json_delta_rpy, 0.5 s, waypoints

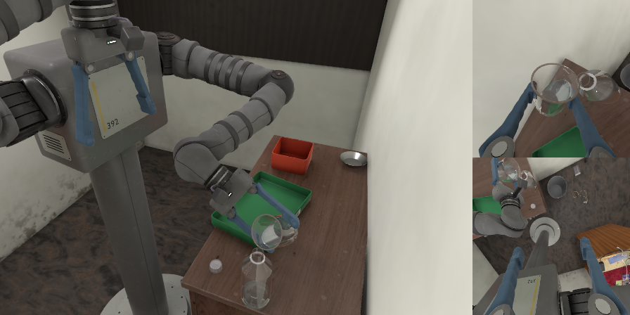R 290 -178 435, 0 0 -100, -6 -100 0, 124. L 561 -41 171, 84 6 -54, -47 -42 -78, 65. Camera 718 -519 695, -41 73 -55, 87 49 0

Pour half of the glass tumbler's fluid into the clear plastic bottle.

{"right": {"position": {"x": -0.1, "y": 0.0, "z": 0.1}}, "left": {"position": {"x": -1.1, "y": 0.7, "z": 1.3}, "rotation": {"roll": 5.3, "pitch": -1.6, "yaw": -0.2}, "grip": 0.44}}
